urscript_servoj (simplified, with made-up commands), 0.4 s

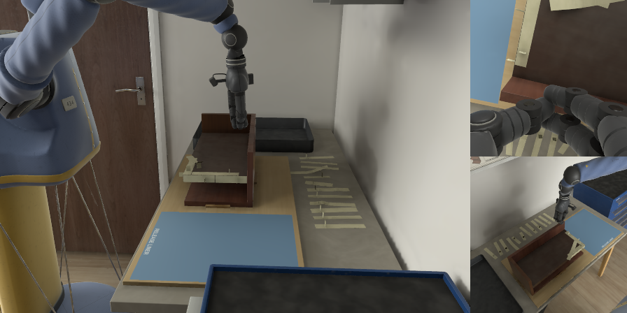R joints 130 31 -118 108 -70 28 63, 739 -129 276, 5 6 -100, -20 98 5, 0, tips 0 -5 174, 15 4 176, -15 0 175. Torso joints 609. Base. Camera 815 -1462 649, -6 94 -34, 100 7 0
servoj([2.2758, 0.5442, -2.0636, 1.8839, -1.2133, 0.4924, 1.1009])
rq_move(255)
set_thumb([0.000, -0.005, 0.174])
set_index([0.015, 0.004, 0.176])
set_middle([-0.015, 0.000, 0.175])
set_torso([0.609])
set_base([0.000, 0.000, 0.0000])

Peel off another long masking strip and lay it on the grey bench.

servoj([2.2783, 0.5539, -2.0485, 1.9124, -1.2211, 0.4864, 1.1651])
rq_move(195)
set_thumb([0.000, -0.035, 0.176])
set_index([0.015, 0.029, 0.179])
set_middle([-0.015, 0.036, 0.179])
set_base([0.000, 0.000, 0.0005])
